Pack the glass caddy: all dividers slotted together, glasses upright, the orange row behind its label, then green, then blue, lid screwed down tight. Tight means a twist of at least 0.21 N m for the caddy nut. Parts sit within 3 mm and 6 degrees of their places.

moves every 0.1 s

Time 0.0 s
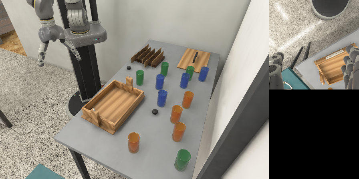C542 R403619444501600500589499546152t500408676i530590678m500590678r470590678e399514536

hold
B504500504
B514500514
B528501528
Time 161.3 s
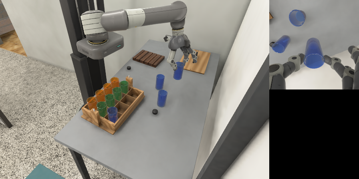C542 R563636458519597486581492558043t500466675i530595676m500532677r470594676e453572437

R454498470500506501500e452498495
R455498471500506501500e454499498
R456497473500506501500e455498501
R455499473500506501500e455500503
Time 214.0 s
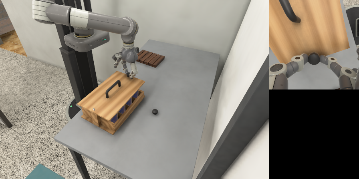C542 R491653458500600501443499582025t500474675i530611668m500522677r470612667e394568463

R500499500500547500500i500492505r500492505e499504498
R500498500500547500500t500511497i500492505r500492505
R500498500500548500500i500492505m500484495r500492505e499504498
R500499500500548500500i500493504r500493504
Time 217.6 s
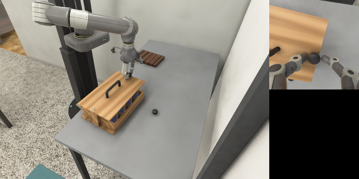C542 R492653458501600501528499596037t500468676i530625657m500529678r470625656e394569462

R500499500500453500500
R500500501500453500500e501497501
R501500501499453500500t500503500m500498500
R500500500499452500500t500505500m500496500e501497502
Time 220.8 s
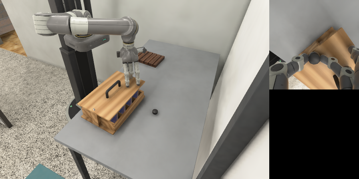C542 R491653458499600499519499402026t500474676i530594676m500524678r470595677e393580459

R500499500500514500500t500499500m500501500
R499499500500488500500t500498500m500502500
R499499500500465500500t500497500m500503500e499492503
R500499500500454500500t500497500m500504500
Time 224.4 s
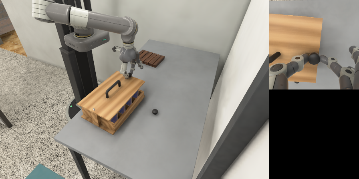C542 R491653458501600500558499582026t500474675i530596676m500523677r470602674e394566464

R500499500500548500500i500498501e499504498
R500499500500547500500t500510497m500485495r500506496
R499499500500547500500t500509497e498504498
R499499500500548500500
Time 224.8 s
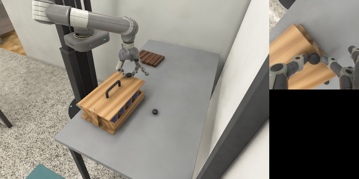C542 R492653458501600499595499532026t500474675i530595676m500524678r470603674e394568463

R499500500501548500500m500485495e498505498
R499500500500547500500
R499500500500547500500e498504499
R500500501500547500500e498507498
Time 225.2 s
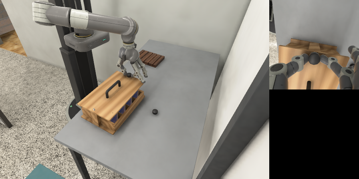C542 R492653458501600499592499460026t500474675i530595676m500524678r470603673e394570462

R499499500500547500500
R499499500500547500500e498505498
R499499500500548500500
R499499500500547500500t500507498m500488496e498507497
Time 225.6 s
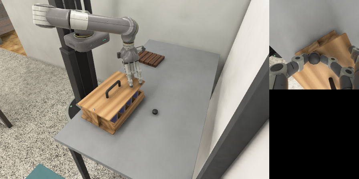C542 R491653458500600499541499409026t500474675i530595676m500524678r470603673e393572461

R499499501500532500500t500503499m500495498r500502499
R499499501500513500500t500499500m500501500r500501500
R499500500500487500500t500498500m500502500
R499500500500464500500t500497500m500502500e500495502
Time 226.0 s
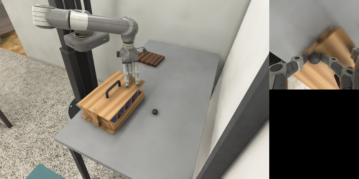C542 R491653458500600499529499404030t500473675i530595676m500526678r470603673e393573461

R500499500500454500500t500497500m500502500r500499501
R500500500500452500500i500504498m500502500r500502499e500495502
R500500500500452500500r500502499
R500500500500453500500t500499500i500511495m500501500r500507495e500496502
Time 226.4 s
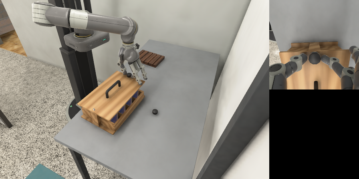C542 R491653458501600499586499449035t500470675i530598675m500528678r470605672e393570462

R500499500500453500500t500499500i500515491r500512492
R500499500500452500500t500499500i500516490m500501500r500510493e500496502
R500499500500452500500t500499500i500514490r500515488
R500500500500453500500i500512491r500511491e501497501
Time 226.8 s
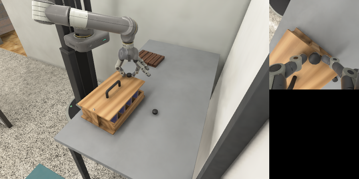C542 R491652458501600500598499520037t500469675i530617663m500529678r470616664e393568463

R501500500500453500500i500508493r500509493
R501500500500452500500i500505495r500509492e502497501
R500500500500452500500r500505496
R500500501500452500500i500502498r500503498e501498501
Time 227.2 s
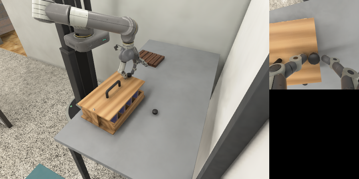C542 R491653458501600501566499575037t500469675i530623658m500529678r470624657e394567464

R500500500500453500500
R500501499500453500500e501498501
R500501499499453500500
R500500500500453500500e501498500
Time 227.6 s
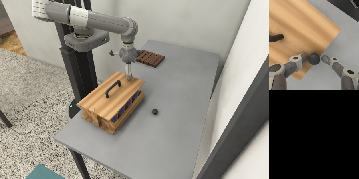C542 R491653458500600501490499599037t500469675i530624657m500529678r470624657e394565464

R500499501500453500500t500503500m500497500
R500500500500453500500t500504500m500495500e500498501
R500500500500454500500m500495500
R500500499500469500500t500501500m500499500
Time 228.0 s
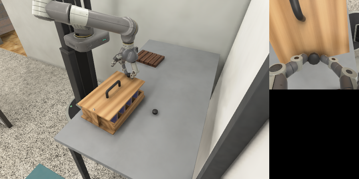C542 R491653458500600501433499574031t500471676i530624657m500526678r470624657e394564465

R500500500500488500500t500504499i500499502m500494498r500498502e500501499
Rt500510497i500496503m500484494r500494505
Rt500517494i500493506m500475490r500493506
R500499500500502500500t500515495i500492506m500477491r500492506
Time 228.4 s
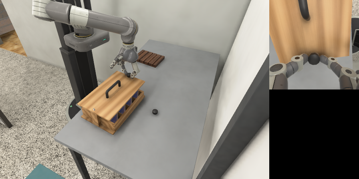C542 R491653458500600501425499567026t500473675i530620660m500523677r470620661e394565464

R500499500500517500500t500516495i500492506m500477491r500492506
R500499500500536500500t500515495i500492506m500478492r500492506e500501500
R500499500500545500500t500514495i500492505m500479492r500492505e499503499
R500499500500547500500t500513496i500492505m500480493r500492505
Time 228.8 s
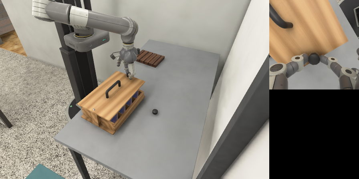C542 R491653458500600502471499596026t500474675i530609668m500523677r470609669e394565464

R500499500500548500500i500492505r500492505e499502499
R500499500500548500500t500512496i500492505m500481493r500492505
R500498500500548500500i500492504r500492504e499503499
R500498500500547500500i500491504m500482494
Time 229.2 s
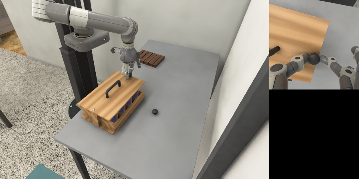C542 R491653458501600501542499591026t500474675i530600674m500523677r470599674e394566464

R500498500500547500500t500511497r500496502e499503499
R500498500500547500500i500496502r500497501
R500499500500547500500t500510497m500483494r500497501e500504498
R500499500500548500500
